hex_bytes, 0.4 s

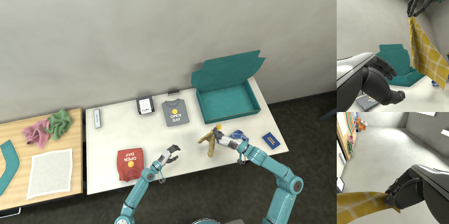R 195 959 336, -39 47 79, -81 -58 -6, 0, tips 15 36 125, 21 49 125, 5 48 126. L -6 1206 281, 72 60 35, -20 66 -72, 40, tips 15 -19 124, 21 -74 125, 4 -74 126. Base. Camera 1344, -5 90 42, 100 5 0

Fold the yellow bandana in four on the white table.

8417BD7766EB8EC734FF08008008008008008008008008008317AC83085C9215CC94A800800800800800800800800800800800800
